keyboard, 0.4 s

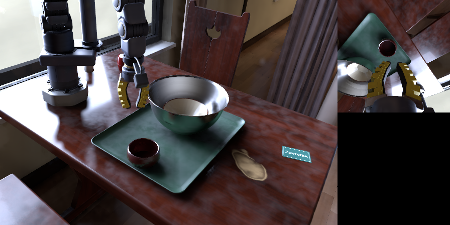R -58 359 585, 1 100 -1, -99 1 -16, 14. Camera 576, 4 55 83, 100 -7 0

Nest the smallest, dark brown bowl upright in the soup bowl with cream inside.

> d26 f80 w21 x2
